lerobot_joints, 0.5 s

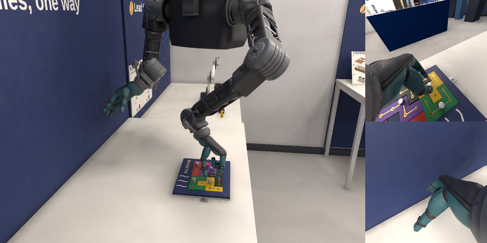R joints 3 11 -46 118 -40 -108 150, 438 -120 237, 74 8 -67, -11 -97 -24, 96, tips 15 -12 123, 21 106 124, 4 106 125, -13 107 122. L joints 63 35 -126 105 41 -94 -149, 344 275 52, 39 11 -92, 31 -95 2, 15, tips 15 -26 124, 15 -68 126, 6 -43 73, -10 -41 66. Torso joints 528. Base. Camera 1133 775 589, -73 -59 -34, -62 78 -1
{"right_j1.pos": 2.6, "right_j2.pos": 11.0, "right_j3.pos": -46.3, "right_j4.pos": 118.2, "right_j5.pos": -40.2, "right_j6.pos": -108.1, "right_j7.pos": 149.7, "right_grip.pos": 100, "right_thumb_x.pos": 15.0, "right_thumb_y.pos": -12.0, "right_thumb_z.pos": 123.1, "right_index_x.pos": 21.1, "right_index_y.pos": 105.7, "right_index_z.pos": 124.2, "right_middle_x.pos": 4.0, "right_middle_y.pos": 106.3, "right_middle_z.pos": 125.3, "right_ring_x.pos": -12.5, "right_ring_y.pos": 106.7, "right_ring_z.pos": 121.6, "left_j1.pos": 63.4, "left_j2.pos": 35.3, "left_j3.pos": -126.2, "left_j4.pos": 105.2, "left_j5.pos": 41.4, "left_j6.pos": -93.6, "left_j7.pos": -148.8, "left_grip.pos": 15, "left_thumb_x.pos": 15.3, "left_thumb_y.pos": -25.8, "left_thumb_z.pos": 124.3, "left_index_x.pos": 15.3, "left_index_y.pos": -67.9, "left_index_z.pos": 125.5, "left_middle_x.pos": 6.0, "left_middle_y.pos": -43.4, "left_middle_z.pos": 72.6, "left_ring_x.pos": -9.9, "left_ring_y.pos": -40.5, "left_ring_z.pos": 65.5, "t1.pos": 528.3, "forward.pos": 0.0, "left.pos": 0.0, "turn_left.pos": 0.0}

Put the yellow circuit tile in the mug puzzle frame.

{"right_j1.pos": 2.6, "right_j2.pos": 11.0, "right_j3.pos": -46.3, "right_j4.pos": 118.2, "right_j5.pos": -40.3, "right_j6.pos": -108.1, "right_j7.pos": 149.7, "right_grip.pos": 100, "right_thumb_x.pos": 14.9, "right_thumb_y.pos": -12.0, "right_thumb_z.pos": 123.1, "right_index_x.pos": 21.1, "right_index_y.pos": 105.6, "right_index_z.pos": 124.3, "right_middle_x.pos": 3.9, "right_middle_y.pos": 106.3, "right_middle_z.pos": 125.3, "right_ring_x.pos": -12.6, "right_ring_y.pos": 106.7, "right_ring_z.pos": 121.6, "left_j1.pos": 70.2, "left_j2.pos": 42.1, "left_j3.pos": -126.0, "left_j4.pos": 123.4, "left_j5.pos": 44.2, "left_j6.pos": -103.4, "left_j7.pos": -145.1, "left_grip.pos": 15, "left_thumb_x.pos": 15.3, "left_thumb_y.pos": -26.4, "left_thumb_z.pos": 124.2, "left_index_x.pos": 15.1, "left_index_y.pos": -67.3, "left_index_z.pos": 125.5, "left_middle_x.pos": 6.0, "left_middle_y.pos": -43.5, "left_middle_z.pos": 74.2, "left_ring_x.pos": -9.9, "left_ring_y.pos": -39.9, "left_ring_z.pos": 65.0, "t1.pos": 528.6, "forward.pos": -0.1, "left.pos": -0.1, "turn_left.pos": 0.0}
